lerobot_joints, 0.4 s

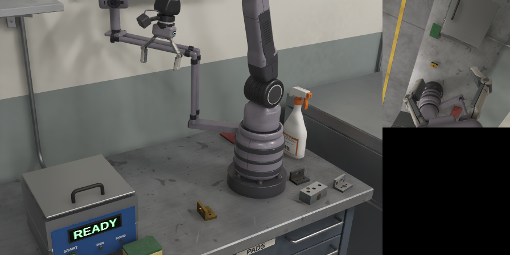R joints 37 9 85 -2 77 -29, 315 -243 504, 10 -11 -99, -14 -99 10, 81. Camera 1498 133 919, -88 -21 -43, -24 97 1
{"j1.pos": 36.9, "j2.pos": 8.8, "j3.pos": 85.5, "j4.pos": -1.6, "j5.pos": 77.2, "j6.pos": -28.9, "grip.pos": 88}

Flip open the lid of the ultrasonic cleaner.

{"j1.pos": 34.6, "j2.pos": 9.8, "j3.pos": 97.2, "j4.pos": -7.5, "j5.pos": 53.6, "j6.pos": -12.9, "grip.pos": 79}
